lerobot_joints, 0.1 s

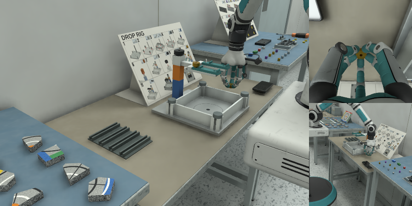R joints 47 43 92 0 44 -84, 455 -429 51, 0 0 -100, 80 60 0, 20, tips 0 -17 147, 18 -6 146, 11 16 146, -10 15 146, -16 -5 146. Torso joints 626. Base. Camera 36 642 471, 56 -71 -42, -79 -62 0
{"j1.pos": 47.4, "j2.pos": 43.0, "j3.pos": 92.5, "j4.pos": 0.1, "j5.pos": 44.2, "j6.pos": -84.3, "grip.pos": 13, "thumb_x.pos": 0.0, "thumb_y.pos": -17.2, "thumb_z.pos": 146.5, "index_x.pos": 17.7, "index_y.pos": -5.5, "index_z.pos": 146.2, "middle_x.pos": 10.9, "middle_y.pos": 16.0, "middle_z.pos": 146.4, "ring_x.pos": -10.1, "ring_y.pos": 14.6, "ring_z.pos": 145.9, "little_x.pos": -15.7, "little_y.pos": -5.2, "little_z.pos": 146.1, "t1.pos": 625.5, "forward.pos": 0.0, "left.pos": 0.0, "turn_left.pos": 0.0}

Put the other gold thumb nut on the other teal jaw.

{"j1.pos": 47.0, "j2.pos": 39.0, "j3.pos": 93.6, "j4.pos": 0.1, "j5.pos": 47.3, "j6.pos": -91.0, "grip.pos": 3, "thumb_x.pos": 0.0, "thumb_y.pos": -8.3, "thumb_z.pos": 141.8, "index_x.pos": 5.7, "index_y.pos": -2.1, "index_z.pos": 140.0, "middle_x.pos": 4.1, "middle_y.pos": 5.0, "middle_z.pos": 140.1, "ring_x.pos": -4.1, "ring_y.pos": 5.5, "ring_z.pos": 140.1, "little_x.pos": -4.4, "little_y.pos": -1.5, "little_z.pos": 139.9, "t1.pos": 625.5, "forward.pos": 0.0, "left.pos": 0.0, "turn_left.pos": 0.0}
